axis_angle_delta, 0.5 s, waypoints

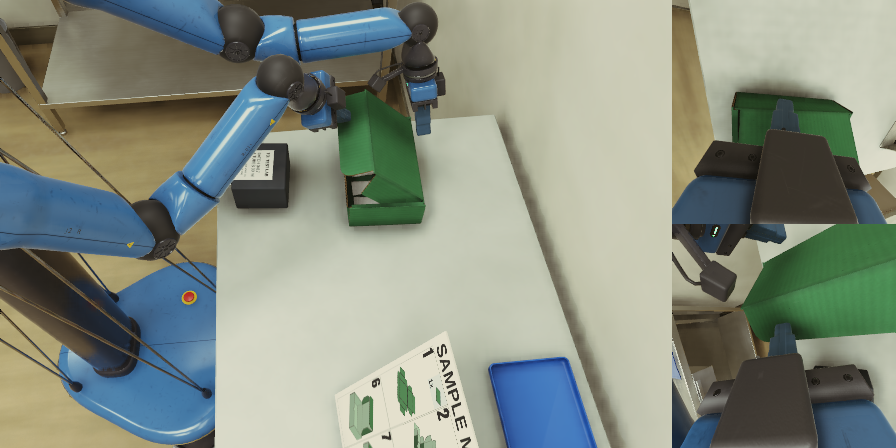R 561 151 1052, 48 35 -80, -4 -91 -42, 0. L 733 161 988, 14 -26 -95, -4 -96 26, 0. Base. Camera 482 -560 1827, 5 51 -86, 100 -9 0

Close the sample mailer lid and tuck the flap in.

right position: 0.1 0.0 -0.3; rotation: -0.27 -0.77 -0.58 1.3; gripper: 0.0
left position: -0.9 -0.2 -0.9; rotation: -0.60 -0.71 -0.37 0.2
base: 0.0 0.0 0.0
